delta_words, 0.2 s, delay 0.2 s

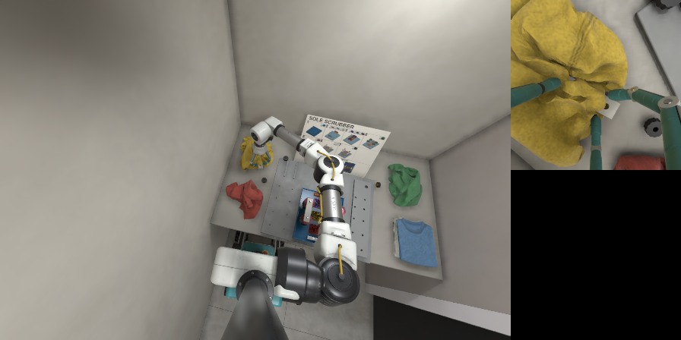R 22 1090 531, 1 100 -4, 20 -4 -98, 63, tips 0 -62 199, 23 13 199, -22 13 199. Base. Camera 1902, 0 92 40, 100 0 0

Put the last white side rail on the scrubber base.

R right 1 down 3 near 1 tipnear 1 close 24t500502500i483491498m516490498 B500500500
